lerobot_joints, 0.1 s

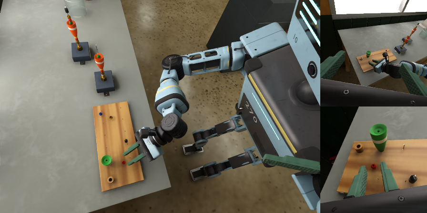R joints 91 19 -72 103 -162 74 61, 620 0 45, 78 23 -58, 28 -96 0, 28. L joints 123 51 -32 130 -94 90 44, 423 177 414, 74 -50 -44, -56 -83 -1, 110. Torso joints 380. Base. Camera 633 117 680, -25 -42 -87, -96 25 15
{"right_j1.pos": 91.3, "right_j2.pos": 19.4, "right_j3.pos": -72.1, "right_j4.pos": 102.8, "right_j5.pos": -161.6, "right_j6.pos": 74.3, "right_j7.pos": 61.4, "right_grip.pos": 25, "left_j1.pos": 122.6, "left_j2.pos": 51.2, "left_j3.pos": -31.7, "left_j4.pos": 130.2, "left_j5.pos": -94.2, "left_j6.pos": 90.1, "left_j7.pos": 44.0, "left_grip.pos": 100, "t1.pos": 380.5, "forward.pos": 0.0, "left.pos": 0.0, "turn_left.pos": 0.0}

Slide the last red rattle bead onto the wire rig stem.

{"right_j1.pos": 91.0, "right_j2.pos": 18.1, "right_j3.pos": -72.3, "right_j4.pos": 98.8, "right_j5.pos": -162.1, "right_j6.pos": 71.5, "right_j7.pos": 60.7, "right_grip.pos": 25, "left_j1.pos": 122.6, "left_j2.pos": 51.2, "left_j3.pos": -31.7, "left_j4.pos": 130.2, "left_j5.pos": -94.2, "left_j6.pos": 90.1, "left_j7.pos": 44.0, "left_grip.pos": 100, "t1.pos": 380.5, "forward.pos": 0.0, "left.pos": 0.0, "turn_left.pos": 0.0}
